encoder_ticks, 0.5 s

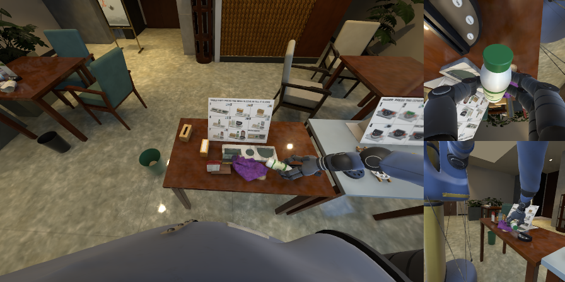R joints 83 87 -119 124 -28 5 -34, 514 -373 855, 24 59 -77, -89 45 6, 48, tips 0 -35 176, 15 35 178, -15 36 178. Torso joints 780. Base. Camera 126 -4 1587, 60 5 -80, 8 -100 -1
2988,3035,695,3456,1731,2103,1656,48,0,-35,176,15,35,178,-15,36,178,780,0,0,2048

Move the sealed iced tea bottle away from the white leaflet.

3006,3028,740,3424,1674,2167,1964,33,0,-11,168,15,17,173,-15,16,173,780,0,0,2048
